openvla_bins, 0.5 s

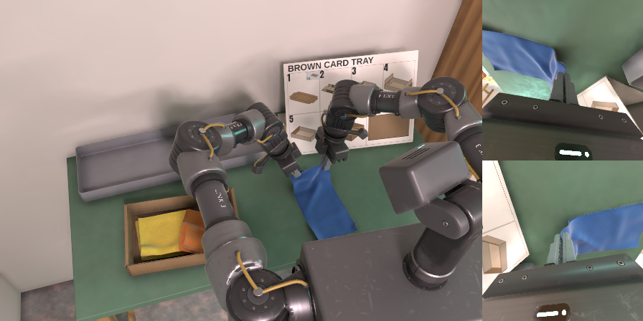R 255 14 1419, -7 65 75, 36 72 -59, 4. L 164 35 1404, 42 50 76, -31 -71 64, 2. Base. Camera 1203, -2 -61 -79

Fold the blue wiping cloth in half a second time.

132 130 106 132 127 128 13 130 127 103 129 128 128 0 128 128 128
